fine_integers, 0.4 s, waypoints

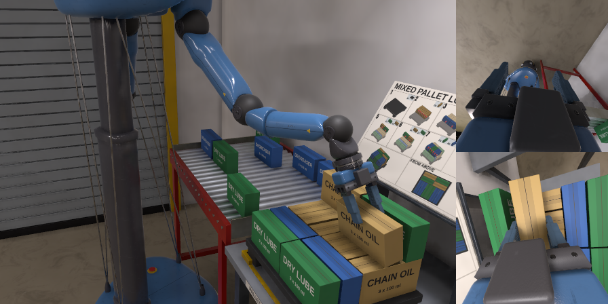R 49 -921 210, -1 -49 -87, -90 39 -21, 55. L 252 657 156, 0 0 -100, 94 -34 0, 94. Base. Camera -809 -1290 687, 66 67 -34, 71 -70 1
4894,-92093,21012,14759,-23781,6134,5482,25177,65742,15577,-25706,-18019,14,9400,0,0,0

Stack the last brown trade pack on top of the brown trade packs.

4884,-92131,20606,14765,-23776,6158,6883,25169,65812,15529,-25711,-18022,16,9400,-10,-3,-1
